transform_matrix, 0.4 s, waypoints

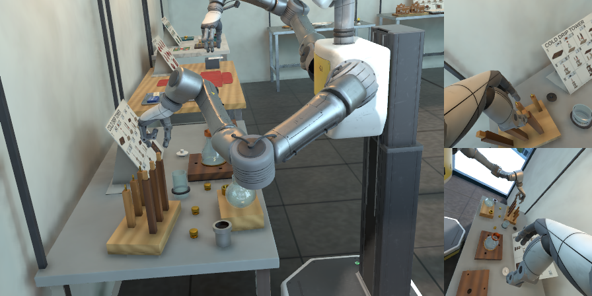R 463 -481 465, 0 0 -100, 45 89 0, 73, tips 11 6 134, 26 95 136, 7 95 136, -11 43 71. L 663 123 270, 2 -17 -98, -99 11 -4, 21, tips 14 -25 134, 17 -76 136, 7 -47 80, -11 -43 72. Base. Camera 456 1425 727, 1 -94 -35, -100 2 -7
right matrix: -0.893 0.449 -0.001 0.463 0.449 0.893 -0.001 -0.481 0.001 -0.001 -1.000 0.465; gripper: 0.073; thumb: 0.011 0.006 0.134; index: 0.026 0.095 0.136; middle: 0.007 0.095 0.136; ring: -0.011 0.043 0.071
left matrix: -0.117 -0.993 0.019 0.663 -0.979 0.112 -0.171 0.123 0.168 -0.039 -0.985 0.270; gripper: 0.021; thumb: 0.014 -0.025 0.134; index: 0.017 -0.076 0.136; middle: 0.007 -0.047 0.080; ring: -0.011 -0.043 0.072
base: 0.000 0.000 0.000

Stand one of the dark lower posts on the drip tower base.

right matrix: -0.893 0.449 -0.001 0.463 0.449 0.893 -0.002 -0.481 0.000 -0.002 -1.000 0.466; middle: 0.007 0.096 0.136
left matrix: -0.109 -0.994 0.025 0.663 -0.979 0.103 -0.176 0.122 0.172 -0.044 -0.984 0.209; middle: 0.006 -0.047 0.080; ring: -0.011 -0.044 0.071
